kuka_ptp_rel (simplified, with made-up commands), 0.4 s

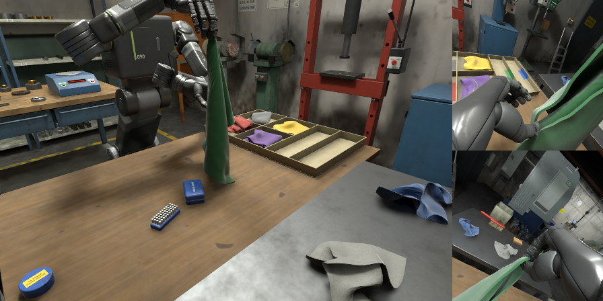R joints 87 26 -62 105 29 -97 64, 567 -91 1257, 46 -5 -88, 88 -9 47, 0, tips 16 43 123, 18 58 126, 5 55 125, -13 50 122, -28 53 109. L joints 47 -4 -69 93 -27 -113 145, 518 -37 1039, 83 -19 -52, -24 -97 -4, 44, tips 15 -19 124, 21 -77 125, 4 -78 125, -13 -78 122, -28 -80 110. Torso joints 371. Base. Camera 1156 -634 1272, -64 65 -42, 72 70 -2

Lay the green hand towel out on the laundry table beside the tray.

R: PTP_REL {A1 0.05, A2 0.00, A3 0.03, A4 0.05, A5 0.04, A6 -0.07, A7 0.00}
L: PTP_REL {A1 3.55, A2 0.67, A3 -2.12, A4 -3.51, A5 4.88, A6 1.69, A7 3.61}
L: GRIP(44.6)
L: SET_middle({middle_x 0.0, middle_y 1.0, middle_z 0.0})
L: SET_ring({ring_x 0.0, ring_y 1.1, ring_z 0.0})
L: SET_little({little_x 0.0, little_y 1.0, little_z 0.0})
